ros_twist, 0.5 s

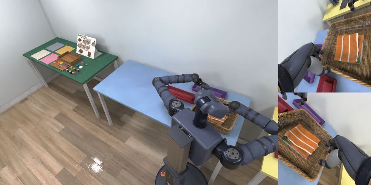R 474 49 207, 1 1 -100, 88 48 1, 26, tips 15 19 124, 15 75 125, 7 44 74, -10 40 66, -21 39 59. L 489 310 207, 0 0 -100, -87 49 0, 26, tips 15 -19 125, 15 -75 126, 6 -44 75, -10 -40 66, -22 -39 60. Base. Camera -512 -366 1336, 33 65 -69, 84 -54 -10

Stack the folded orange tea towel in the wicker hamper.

right_twist: {linear: {x: 0.014, y: 0.025, z: -0.035}, angular: {x: 0.00, y: -0.02, z: -0.07}}
right_gripper: {position: 0.021}
right_thumb: {thumb_x: 0.000, thumb_y: 0.006, thumb_z: 0.000}
right_index: {index_x: 0.000, index_y: -0.006, index_z: 0.000}
right_middle: {middle_x: 0.000, middle_y: 0.000, middle_z: 0.000}
right_ring: {ring_x: 0.000, ring_y: 0.000, ring_z: 0.000}
right_little: {little_x: 0.000, little_y: 0.000, little_z: 0.000}
left_twist: {linear: {x: 0.000, y: 0.000, z: 0.000}, angular: {x: 0.00, y: 0.00, z: 0.00}}
left_gripper: {position: 0.026}
left_thumb: {thumb_x: 0.000, thumb_y: 0.000, thumb_z: 0.000}
left_index: {index_x: 0.000, index_y: 0.000, index_z: 0.000}
left_middle: {middle_x: 0.000, middle_y: 0.000, middle_z: 0.000}
left_ring: {ring_x: 0.000, ring_y: 0.000, ring_z: 0.000}
left_little: {little_x: 0.000, little_y: 0.000, little_z: 0.000}
cmd_vel: {linear: {x: 0.000, y: 0.000}, angular: {z: 0.000}}
